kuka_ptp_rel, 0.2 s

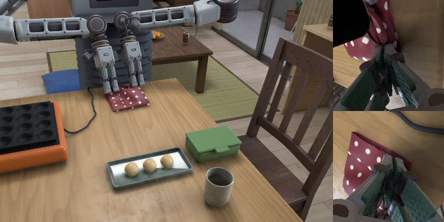R joints 55 52 -87 139 -157 84 173, 426 -98 30, 57 7 -82, -82 -8 -57, 2. L joints 78 25 -105 129 36 -95 23, 411 7 33, 56 6 -82, -82 -7 -57, 2. Torso joints 220. Camera 1435 -303 589, -77 33 -54, 36 93 5

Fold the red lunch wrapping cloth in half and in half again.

R: PTP_REL {A1 0.14, A2 0.18, A3 0.28, A4 0.32, A5 0.48, A6 0.19, A7 -0.10}
R: GRIP(11.9)
L: PTP_REL {A1 0.12, A2 0.22, A3 0.14, A4 0.40, A5 -0.18, A6 -0.05, A7 0.15}
L: GRIP(11.8)
